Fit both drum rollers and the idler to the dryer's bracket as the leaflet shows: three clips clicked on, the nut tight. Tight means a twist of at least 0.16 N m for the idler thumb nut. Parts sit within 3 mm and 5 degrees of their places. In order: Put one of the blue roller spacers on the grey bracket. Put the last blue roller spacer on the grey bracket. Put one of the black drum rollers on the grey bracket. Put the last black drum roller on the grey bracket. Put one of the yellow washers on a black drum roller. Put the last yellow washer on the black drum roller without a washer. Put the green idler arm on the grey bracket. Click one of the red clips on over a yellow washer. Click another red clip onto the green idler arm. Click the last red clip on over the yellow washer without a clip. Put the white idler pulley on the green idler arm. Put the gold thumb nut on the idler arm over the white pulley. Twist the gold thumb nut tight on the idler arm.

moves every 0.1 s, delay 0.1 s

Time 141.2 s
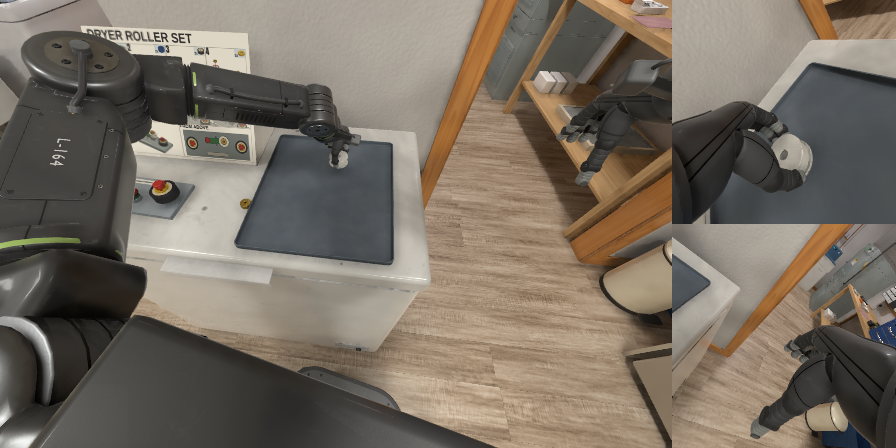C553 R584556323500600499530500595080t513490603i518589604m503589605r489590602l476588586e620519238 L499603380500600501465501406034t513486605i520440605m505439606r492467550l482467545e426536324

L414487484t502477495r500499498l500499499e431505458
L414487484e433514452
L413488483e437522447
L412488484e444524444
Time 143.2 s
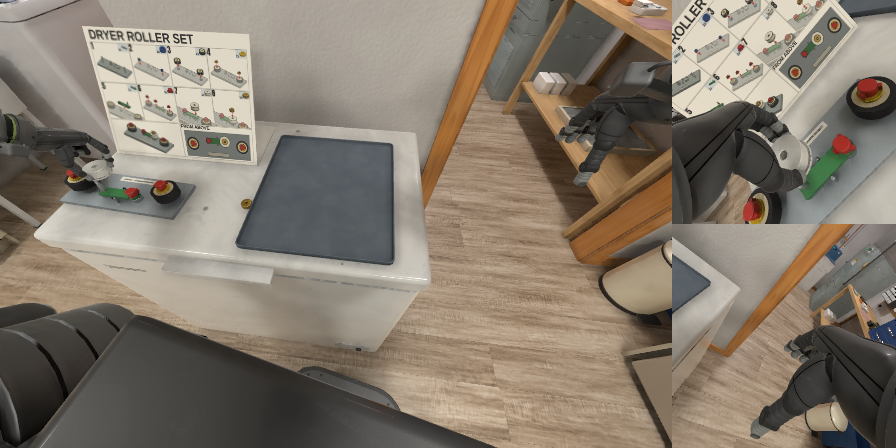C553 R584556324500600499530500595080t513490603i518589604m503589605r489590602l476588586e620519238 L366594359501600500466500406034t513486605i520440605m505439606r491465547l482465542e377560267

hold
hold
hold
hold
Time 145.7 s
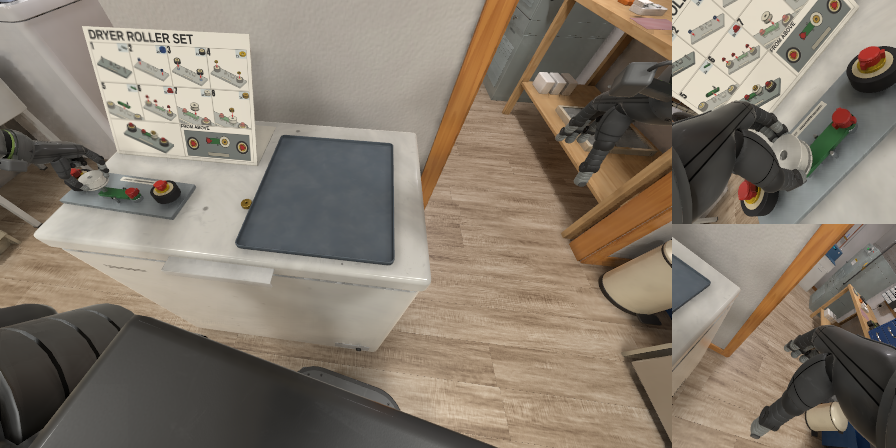C553 R584556324500600499530500595080t513490603i518589604m503589605r489590602l476588586e620519238 L361600357500600500467500406034t513486605i520440605m505439606r491464547l482465542e376561267

L500505499
L500506499
L501506499
L501506499
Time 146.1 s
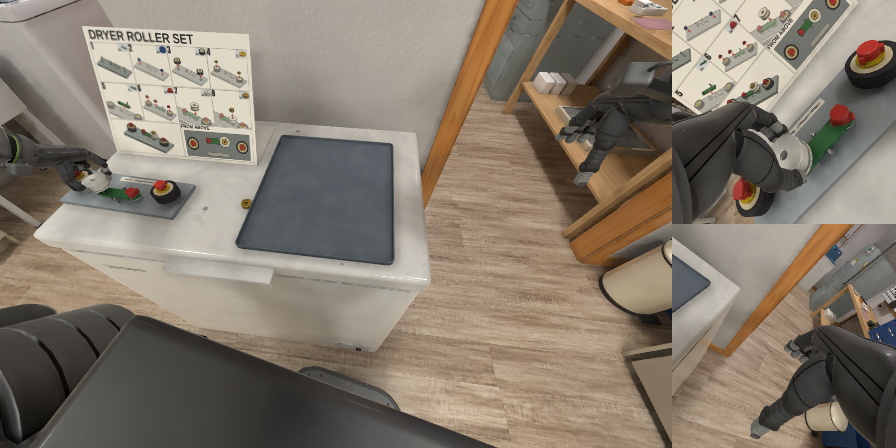C553 R584556324500600499530500595080t513490603i518589604m503589605r489590602l476588586e620519238 L361602357500600500466500406034t513486605i520440605m505439606r491464547l482465542e376561267

L501506499
L500506498
L500506498
L500506498
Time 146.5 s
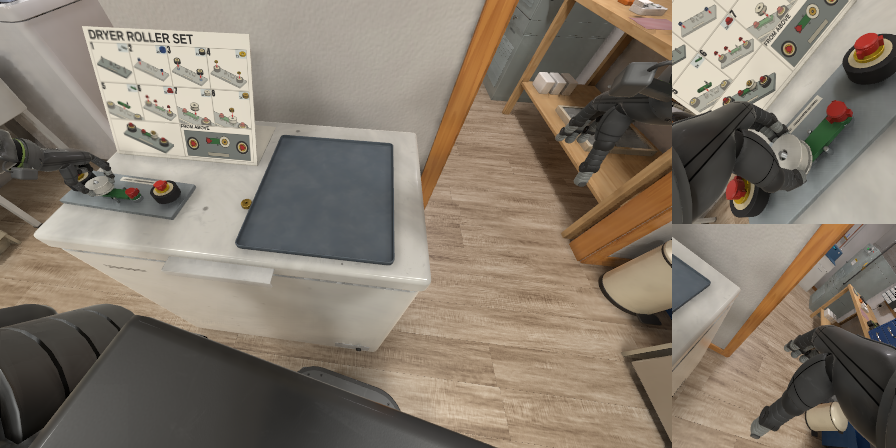C553 R584556324500600499530500595080t513490603i518589604m503589605r489590602l476588586e620519238 L361605357500600500467500406034t513486605i520440605m505439606r491464547l482465542e377561267

L500505499
hold
hold
hold
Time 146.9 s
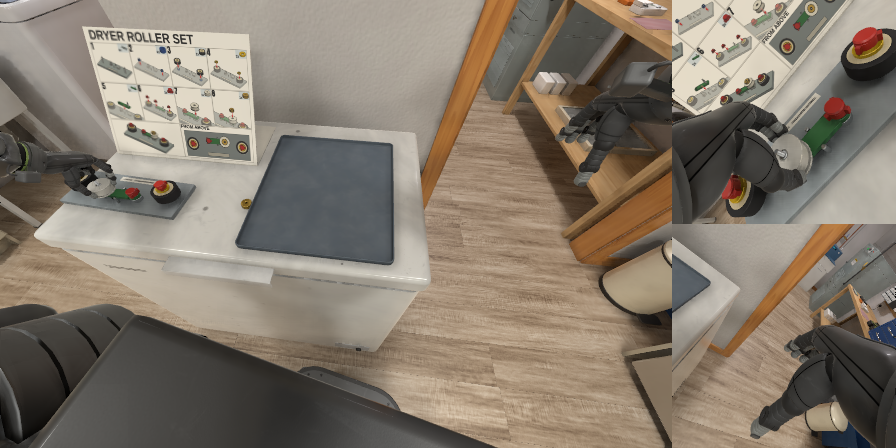C553 R584556324500600500530500595080t513490603i518589604m503589605r489590602l476588586e620519239 L361606357500600500467500406034t513486605i520440605m505439606r491464547l482465542e376561267

Lt501483496i499508498m500509497
Lt500494499i500503499m500503499
Lt500501500i500499500m500499500
Lt500501500i500499500m500498500
Lt500501500i500498500m500498500
Lt500501500i500497500m500497500
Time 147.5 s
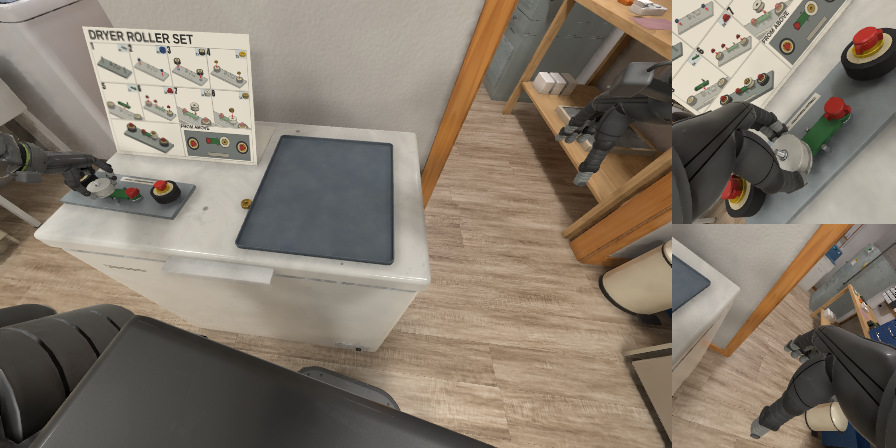C553 R584556324500600499530500595080t513490603i518589604m503589605r489590602l476588586e620519238 L361606357500600500467500406038t513489605i520439605m505438605r491464547l482465542e376561267

Lt500505500i500492500m500492500r500501501l500500501
Lt500511500i500487500m500486500r500502503l501502502
Lt500515500i500485500m500485500r500501505l500501503
Lt499510500i500489500m500489500l501502504
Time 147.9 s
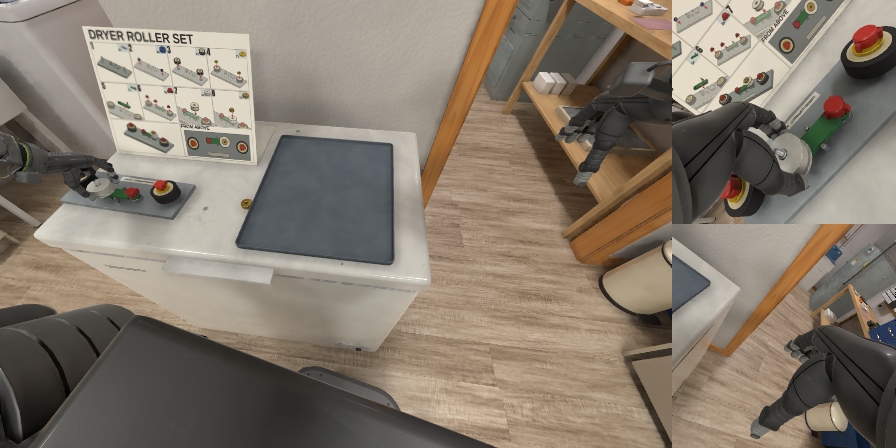C553 R584556324500600499530500595080t513490603i518589604m503589605r489590602l476588586e620519238 L361607357500600500467500406051t513494605i520431605m506430605r491465548l482466543e377561267

Lt499503500i500494500r500500502l500501505
Lr500500502
Lt500499500
L501498498r500500502
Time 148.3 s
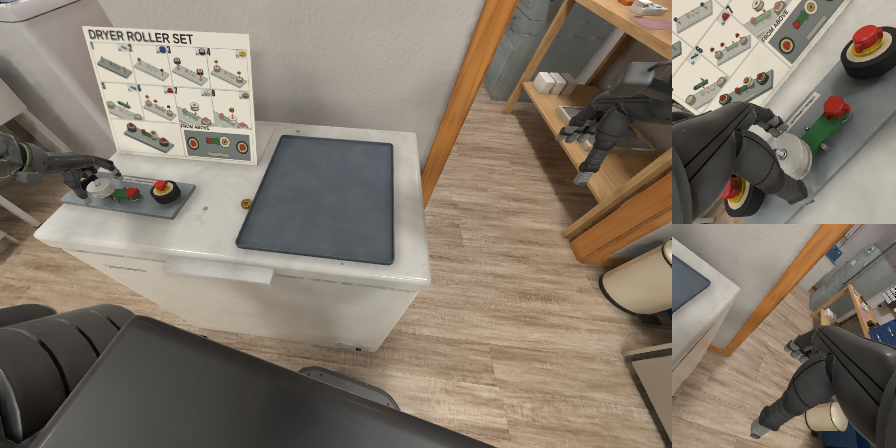C553 R584556324500600499530500595080t513490603i518589604m503589605r489590602l476588586e620519238 L361607357500600500467500406071t512503605i520419605m506419605r491466553l482468549e377561267

Lr500500502
Ll501500501
L501497499
L501488499
L505478499500499500500t500498500i500503500m500502500
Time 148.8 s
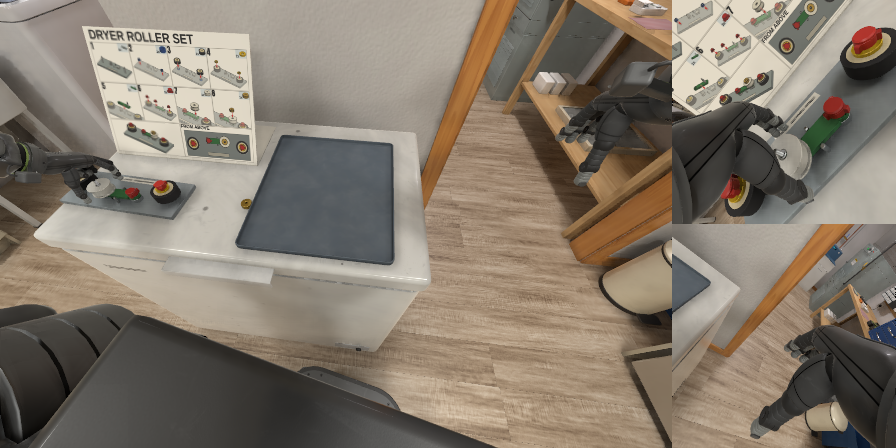C553 R584556324500600499530500595080t513490603i518589604m503589605r489590602l476588586e620519238 L361606357500600500467500406071t512502605i520419605m506419605r491466555l482468550e377561267

L519472498500497500500t500493500i500508500m500508500e499503493
L536472496500495500500t500489500i500512500m500512500e499507487
L554476495500494500500t500490500i500511500m500512500
L567481494500493499500t500491500i500505500m500505500
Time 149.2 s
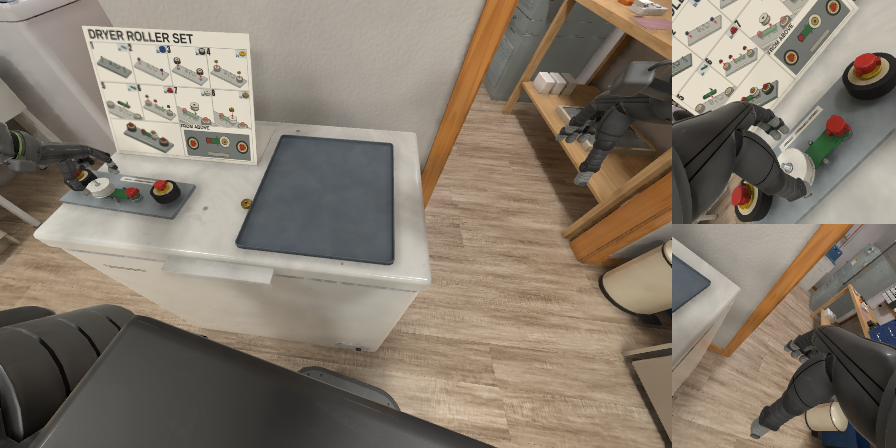C553 R584556324500600499530500595080t513490603i518589604m503589605r489590602l476588586e620519238 L366599357500600500469500405057t513496605i520427605m506426606r491466555l482468550e376562265

L575488493500492499500t500497500i500503500m500504500
L579494492500492499500t500497500e499501492
L580500492500492499500t500497499i500503499m500504499l500500499e500500501
L580505492500492499500t500499500i500501500m500501500l500499500
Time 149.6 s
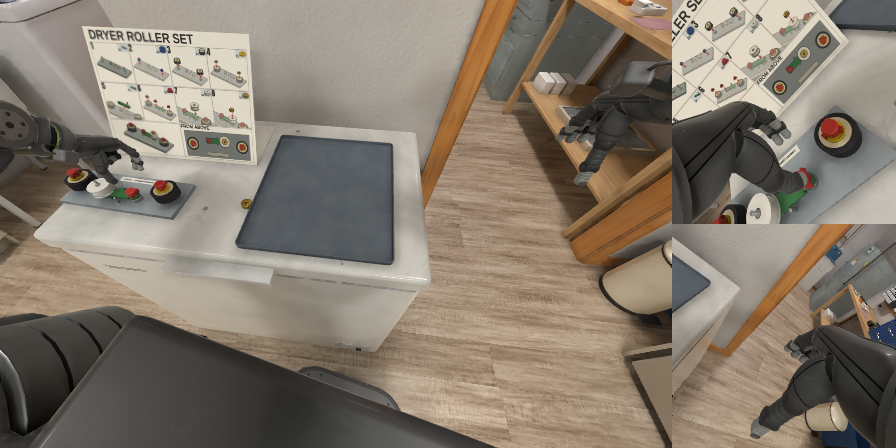C553 R584556324500600499530500595080t513490603i518589604m503589605r489590602l476588586e620519238 L388595355499600500478500403043t513489605i520433605m506434606r491466555l482468550e376563260

L580509492500493499500
L581513492500493499500m500499500
L580517493500493499500
L577520493500492499500
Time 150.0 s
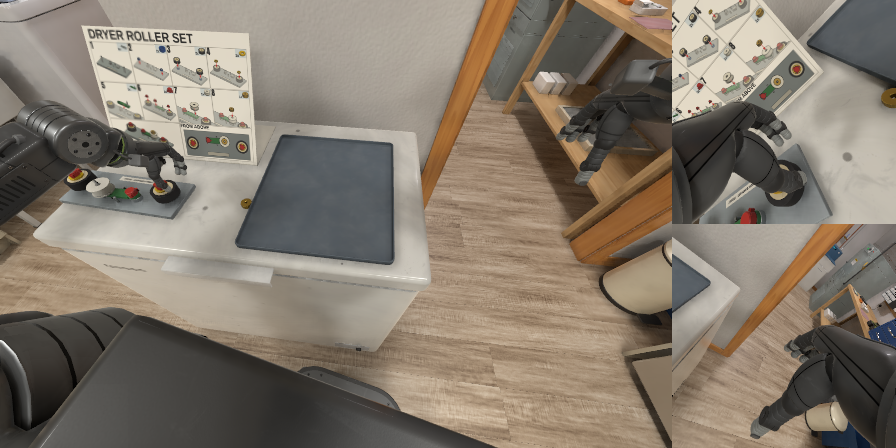C553 R584556324500600499530500595080t513490603i518589604m503589605r489590602l476588586e620519238 L413597353499600499486499401041t513488605i520434605m506435605r491466555l482467550e376560264

L570521494501493499500
L560520494501493499500
L547517495501494499500
L535514496500495499500
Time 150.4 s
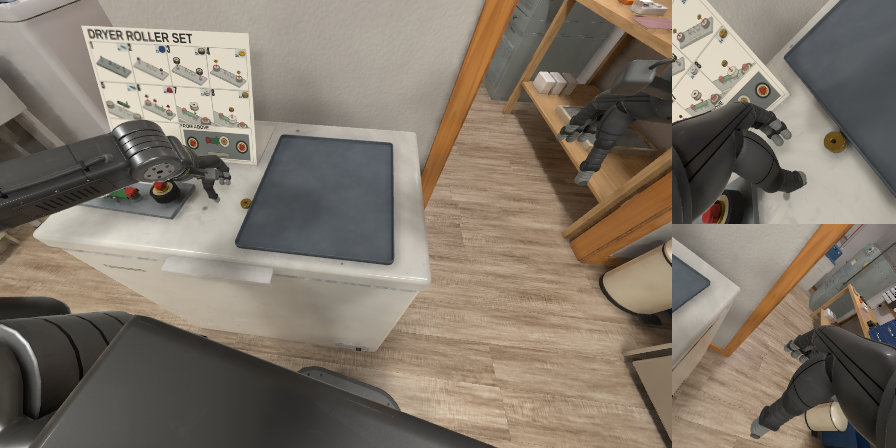C553 R584556324500600499530500595080t513490603i518589604m503589605r489590602l476588586e620519238 L436604352499600500495500400041t513488605i520434605m506434605r491466555l482467550e378553278

L522508497
L511504498
hold
L501500499
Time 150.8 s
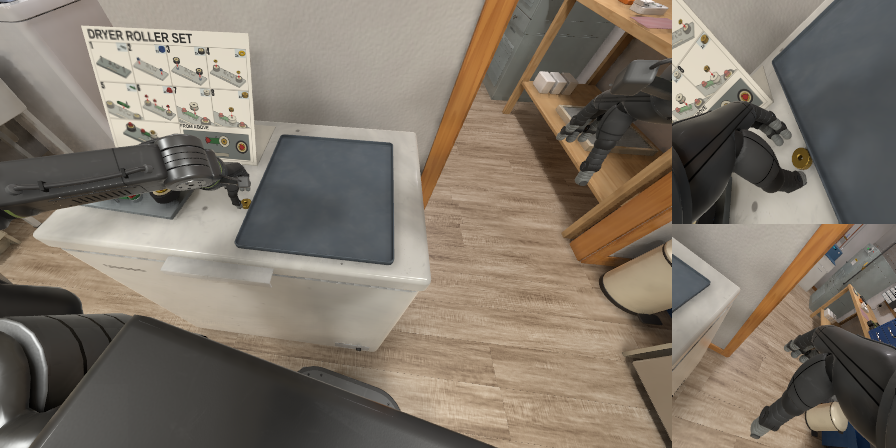C553 R584556324500600499530500595080t513490603i518589604m503589605r489590602l476588586e620519238 L445607351500600500499500400041t513488605i520434605m506434605r491466555l482467550e382550287

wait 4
L499500499
hold
hold
hold
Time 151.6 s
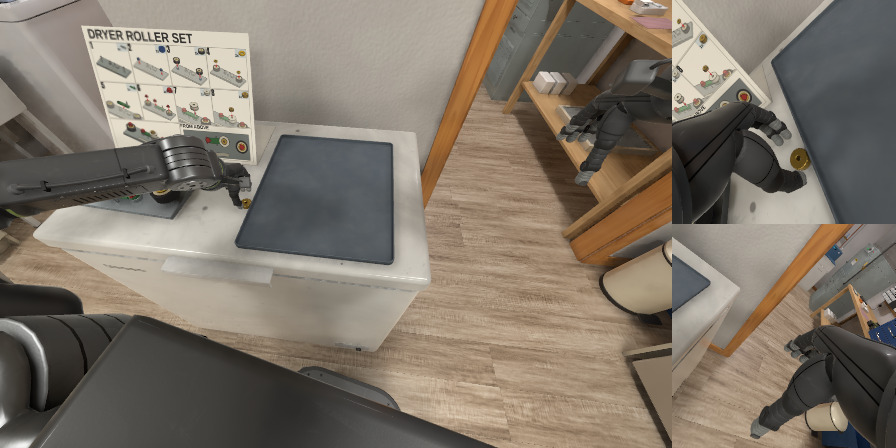C553 R584556324500600499530500595080t513490603i518589604m503589605r489590602l476588586e620519238 L445608351500600500499500400041t513488605i520434605m506434605r491466555l482467550e382550287

L500505500
L500510501
L499512501
L499510500
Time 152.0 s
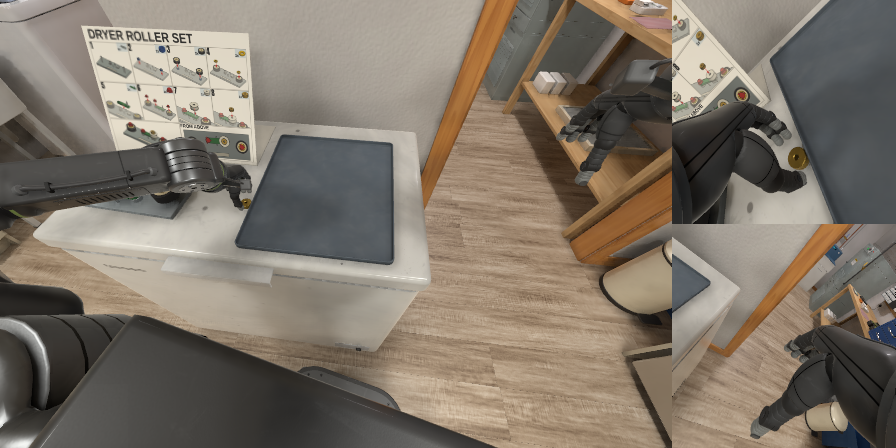C553 R584556324500600499530500595080t513490603i518589604m503589605r489590602l476588586e620519238 L445610351500600499499499400041t513488605i520434605m506434605r491466555l482467550e382550287

L499508500
L500506499t500497500i500503500m500503500
L500505499t500495500i500505500m500505500
L500504499t500494500i500505500m500505500
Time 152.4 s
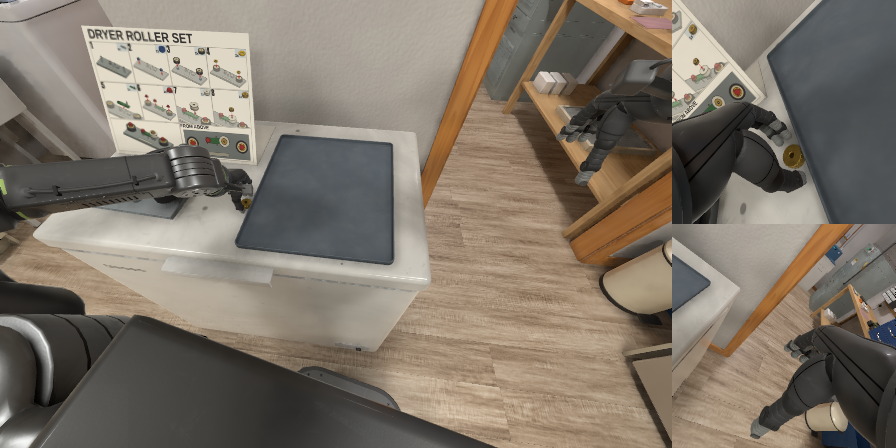C553 R584556324500600499530500595080t513490603i518589604m503589605r489590602l476588586e620519238 L445612352500600500499500400038t513486605i520436605m506436605r491466555l482467550e383551288

L500503499t500495500i500505500m500505500
L500502499t500495500i500505500m500505500
Lt500495500i500505500m500505500
Lt500495500i500505500m500505500
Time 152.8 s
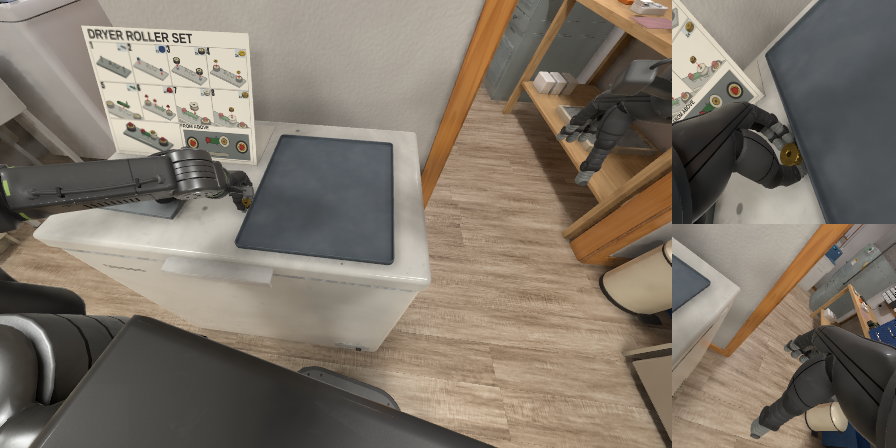C553 R584556324500600499530500595080t513490603i518589604m503589605r489590602l476588586e620519238 L445614352500600500499500400026t513480605i520443605m505443605r491466555l482467550e383551288

Lt500494500i500505500m500505500
Lt500499500i500502500m500505500
Lt500494498i499503499m500502499
Lt501487496i499506498m500504498r500500498l500500498
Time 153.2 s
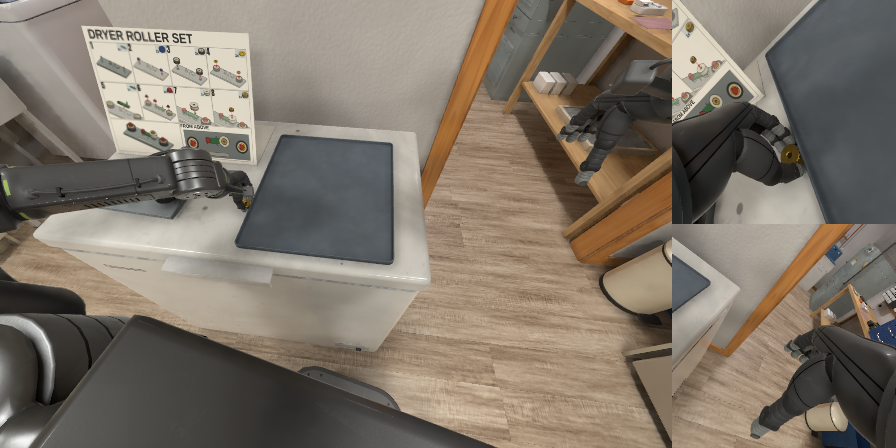C553 R584556324500600499530500595080t513490603i518589604m503589605r489590602l476588586e620519238 L445613352500600500499500400021t513479605i520446606m506446606r491466555l482467550e383551288

L500494499t502480493i499508497m499506496
L500484499t502480494i499509497m499507497r500500498l501500498
L494472500500496500500i498510497m499508497r500500498l501500498
L483463500500489500500m500508497r500500498
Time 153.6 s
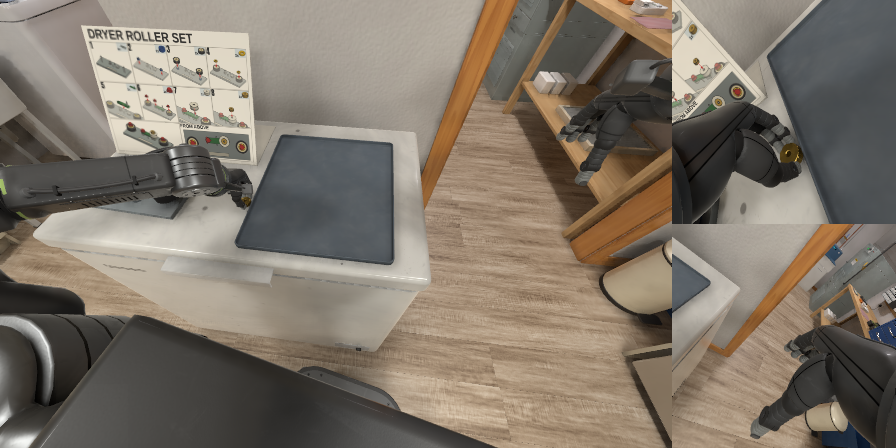C553 R584556324500600499530500595080t513490603i518589604m503589605r489590602l476588586e620519238 L445611352500600500499500400018t512476604i520445605m505446605r491466553l482467548e383551288

L465461501500482500500r500500498l500500498
L446464502500478500500i499511497r500500498l500500498
L431471503500477500500
L423477503500476500500r500500498l500500498
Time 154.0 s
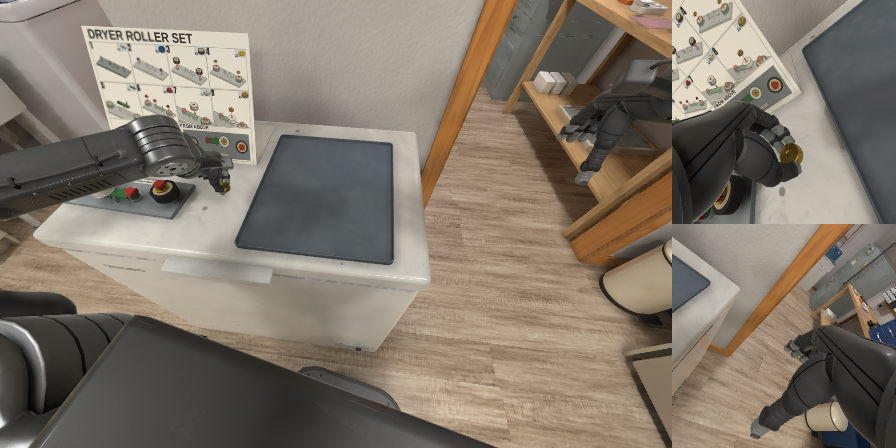C553 R584556324500600499530500595080t513490603i518589604m503589605r489590602l476588586e620519238 L433599353501600500518500402018t512476604i520446606m505447605r492466550l482467546e380551282

L419481503500476500500
L418484504500475501500e493503473
L417487503500475501500r500499498l500499499e494494477
L417490503500475501500e495487482
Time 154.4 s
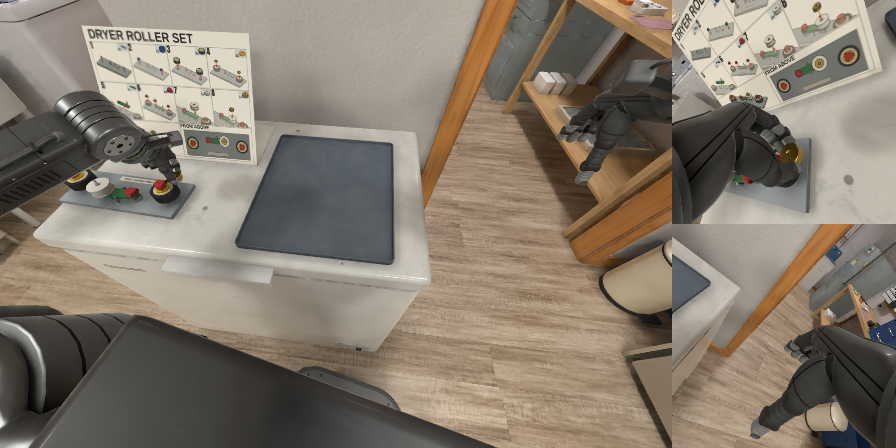C553 R584556324500600499530500595080t513490603i518589604m503589605r489590602l476588586e620519238 L408593354501600500543499410018t512476604i521446606m505447605r492466549l482467544e376555270

Re500500500 L417492503500475501500e497482486
L417494503500476501500e500484493
L420497503501476501500
L428502503501477501500
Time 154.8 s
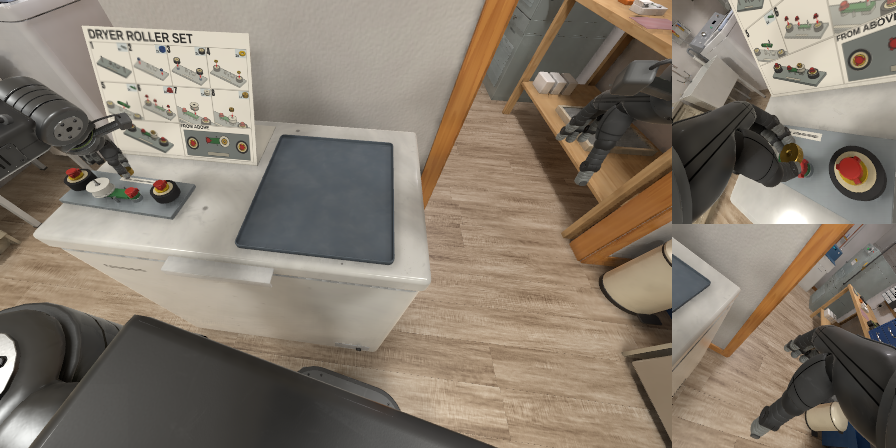C553 R584556324500600500530500595080t513490603i518589604m503589605r489590602l476588586e620519238 L381591356502600499566498425018t512476604i521446606m505447605r492465547l482466543e375550265

L441506502501479502500
L456510501500482502500
L471510500500487502500
hold
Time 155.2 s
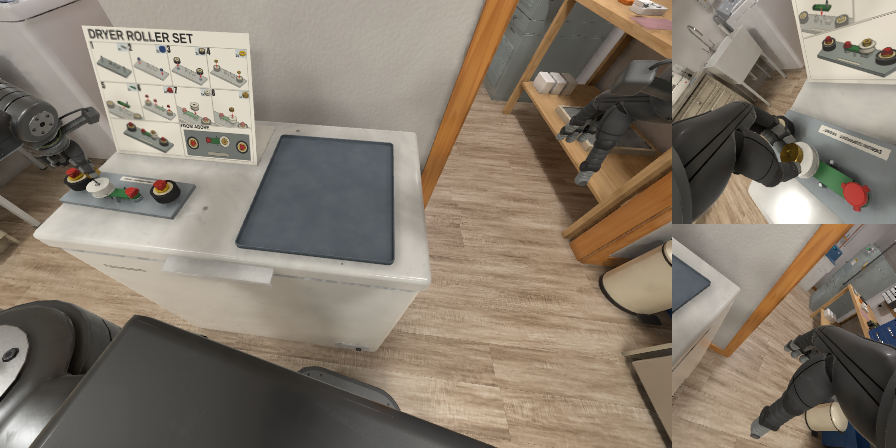C553 R584556324500600499530500595080t513490603i518589604m503589605r489590602l476588586e620519238 L363594357501600500581499441018t512476604i521446606m505447605r492465547l482466543e376549266

hold
L498500499
hold
hold
hold
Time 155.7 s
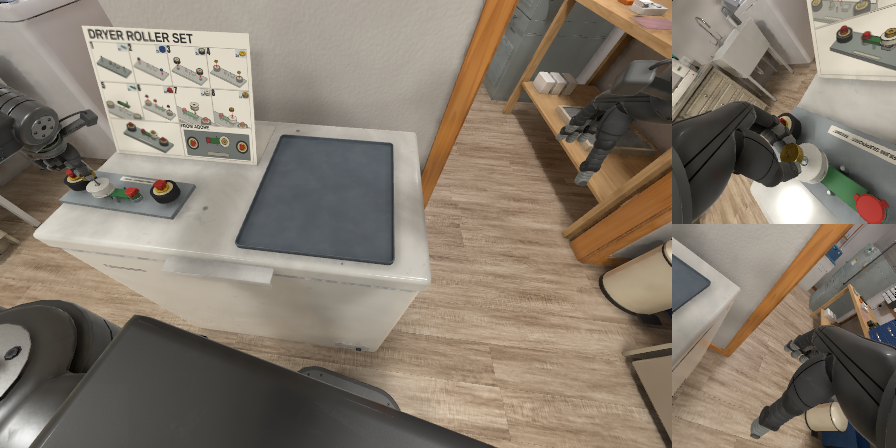C553 R584556324500600499530500595080t513490603i518589604m503589605r489590602l476588586e620519238 L360595357500600500583500445018t512476604i521446606m505447605r492465547l482466543e376549267

L502500499
L503502499t503483495i498512496r500499499l500499499
L503504499
L502505499
L501505499
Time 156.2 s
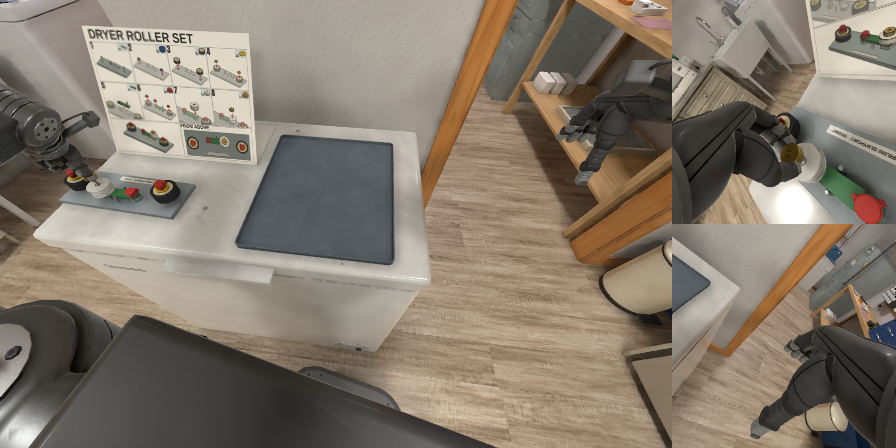C553 R584556324500600499530500595080t513490603i518589604m503589605r489590602l476588586e620519238 L361596357500600500583500445018t513476604i521446605m505447605r492464547l481465543e376549267

L501505499
L500505499
L500505498
L500506498
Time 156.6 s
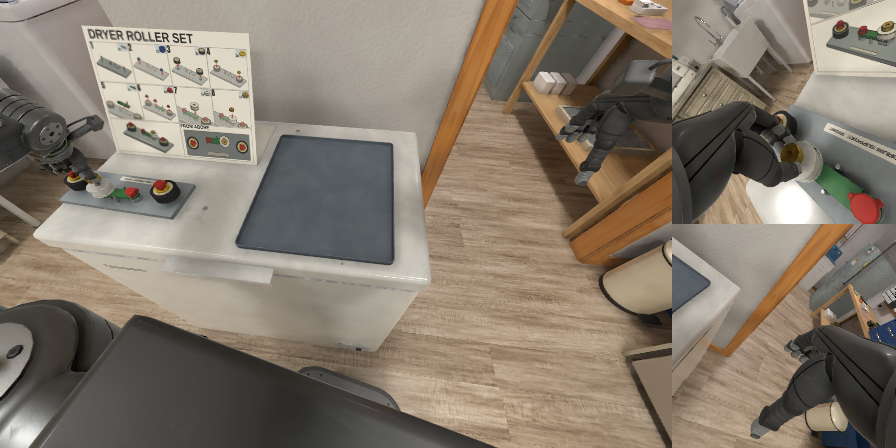C553 R584556324500600499530500595080t513490603i518589604m503589605r489590602l476588586e620519238 L361598357500600500583500445018t513477604i521446605m505447605r492464547l481465542e376549268

L500499499
hold
L501495500
hold
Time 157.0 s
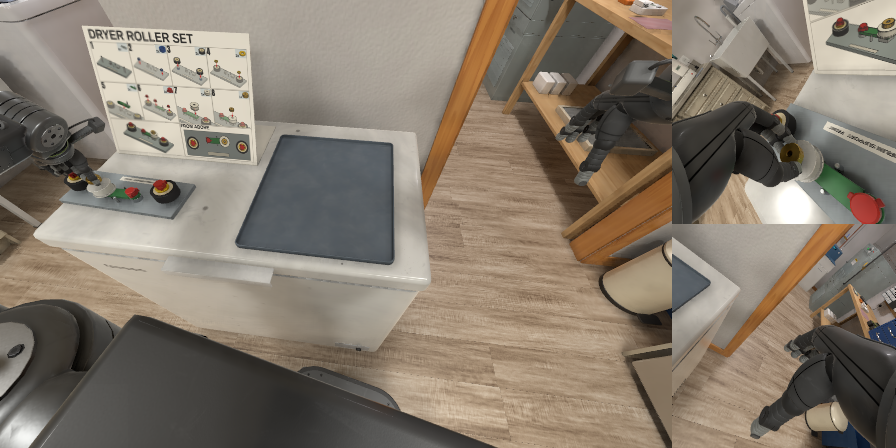C553 R584556324500600499530500595080t513490603i518589604m503589605r489590602l476588586e620519238 L361599357500600500583500445018t513477604i521446605m505448604r492464547l481465542e376549268

hold
hold
L500498498
L500497498
L500496498m500506498
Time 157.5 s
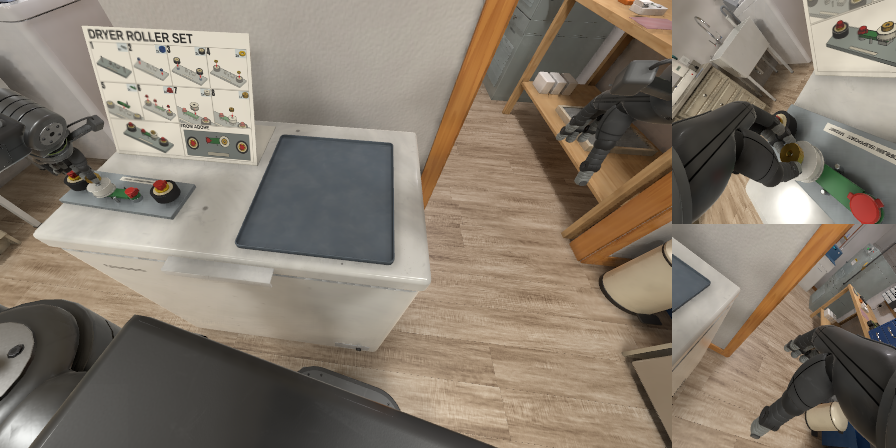C553 R584556324500600499530500595080t513490603i518589604m503589605r489590602l476588586e620519238 L361598357500600500583500445018t513477604i521446605m505448604r492464547l481465542e376549268

L500496498
L500498498
L500501498
L500503499
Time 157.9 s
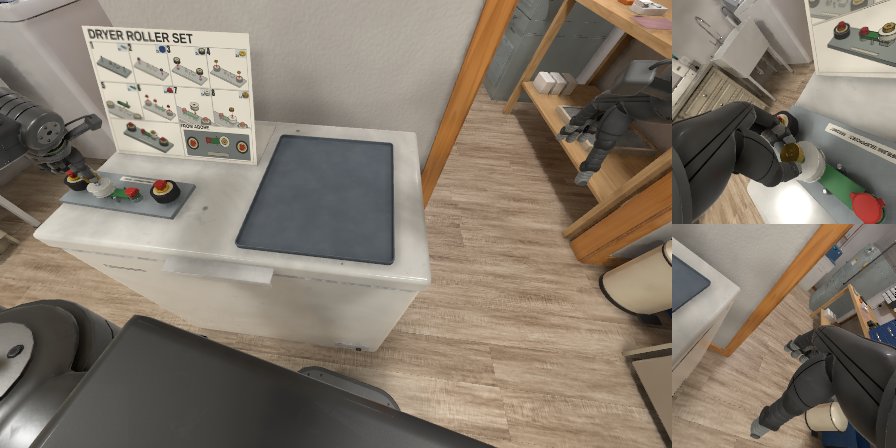C553 R584556324500600499530500595080t513490603i518589604m503589605r489590602l476588586e620519238 L360597357500600500583500445018t513477604i521446605m505447605r492464547l481465542e376549267

L500504499
L501504499
L501505499
L501504499
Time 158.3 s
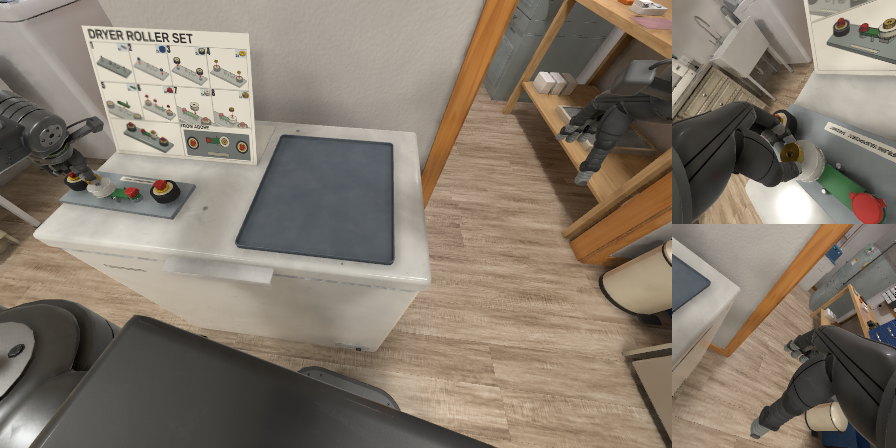C553 R584556324500600499530500595080t513490603i518589604m503589605r489590602l476588586e620519238 L360599357500600500583500445018t513477604i521446605m505447605r492464547l481465542e376549267

hold
hold
hold
L502499499500523499500t502490498i498507498m500503499
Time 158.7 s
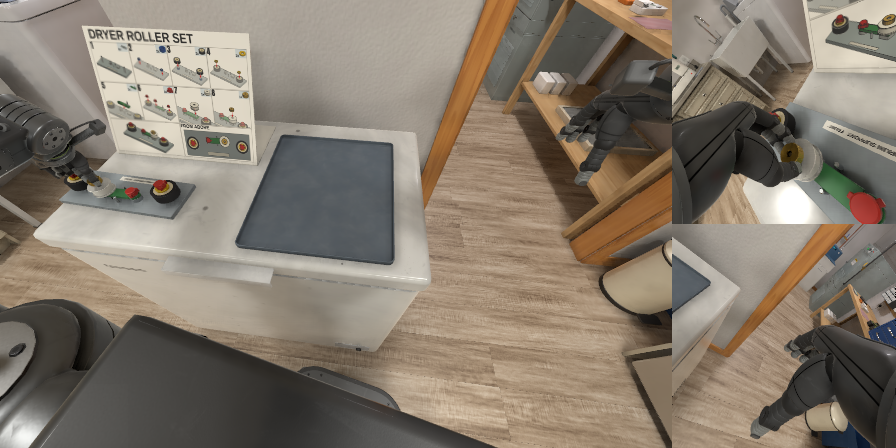C553 R584556324500600499530500595080t513490603i518589604m503589605r489590602l476588586e620519238 L360600357500600500583500445018t513476604i521446605m505447605r492464547l481465542e376549268

L502499500500547499500t500499500i500501500m500501500
L502500499500564500500i500501500m500501500
L502500499501570500500e497504484
L501500499502571500500t500499500
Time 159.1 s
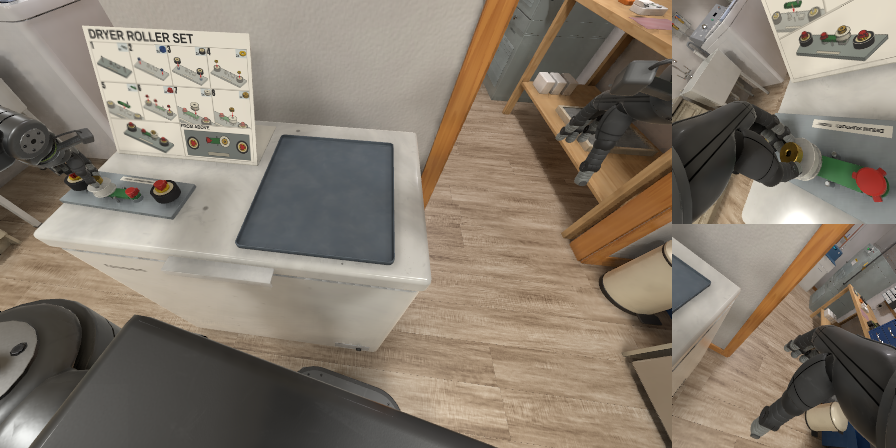C553 R584556324500600499530500595080t513490603i518589604m503589605r489590602l476588586e620519238 L361600357501600498556498417020t512477605i521444606m505445606r492464547l481465542e375548263

L501500500502571500500
L501500500502572499500
L501500500502572499500t501501499i500501499m500501499
L502499500503556499500t501507499i500494499m500494499r500501501l500500501
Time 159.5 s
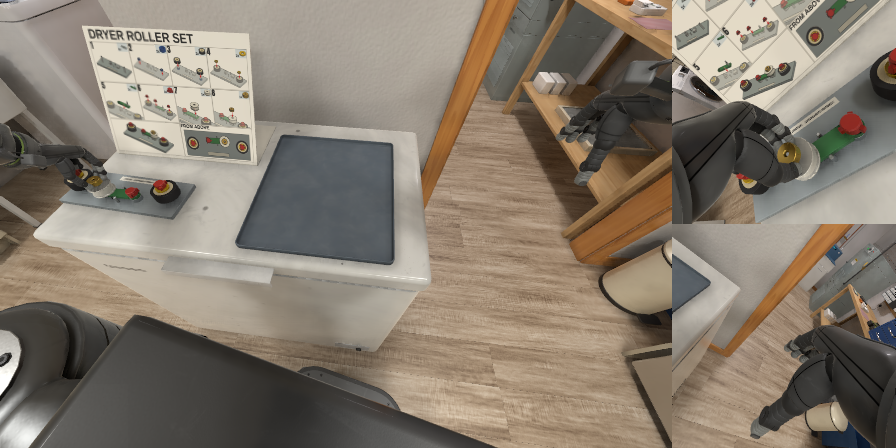C553 R584556324500600499530500595080t513490603i518589604m503589605r489590602l476588586e620519238 L361601357500600497482497402020t512478605i521445606m505445606r492464547l481465542e375551265

L502498500503531499500t501508499i499492499m501492499r500503503l501502502
L501497499502495499500t500506500i499492500m501492500r500501505l500501503
L501496498500463500500t500501500i499497500m500497500r500501504l501502505
L501495498500441500500e492497458
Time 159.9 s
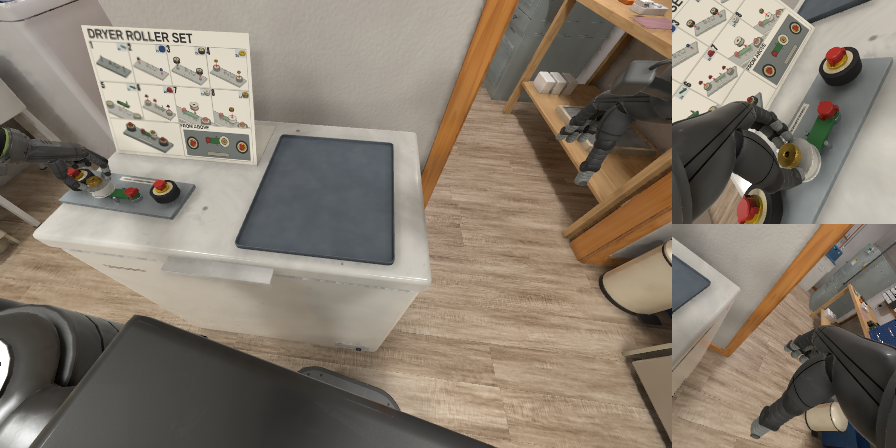C553 R584556324500600499530500595080t513490603i518589604m503589605r489590602l476588586e620519238 L361601357500600499442499418035t513485604i520438605m506438605r492466550l482466544e377551273

L502494499501431500500i500501500r500499503l500500503e494494462
L502494500503428501500r500499503l500500501
L503495501503427501500l500500502
L502496502503427501500
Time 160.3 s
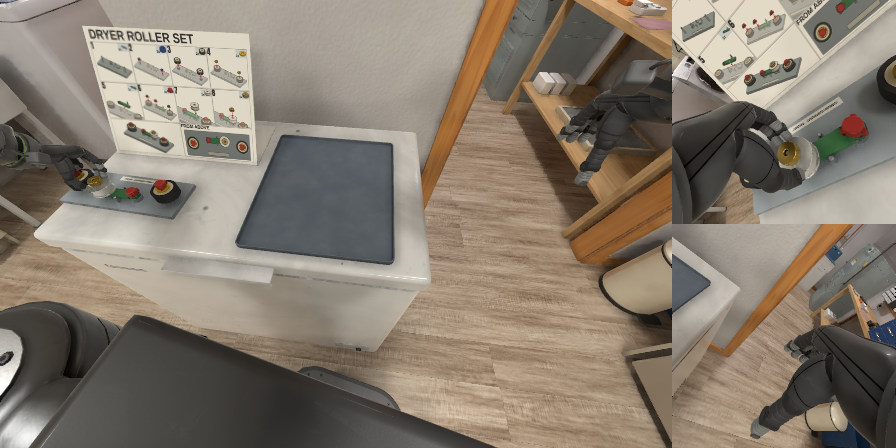C553 R584556324500600499530500595080t513490603i518589604m503589605r489590602l476588586e620519239 L361600356500600496508496400034t513484604i520438605m505437605r492466554l482467549e375550262

L501496501503428502500r500501501
L500496501503445502500t499494500i500506500m500504500
Lt499491500i500509500
L499498499501488502500t500496500i500504500m500504500
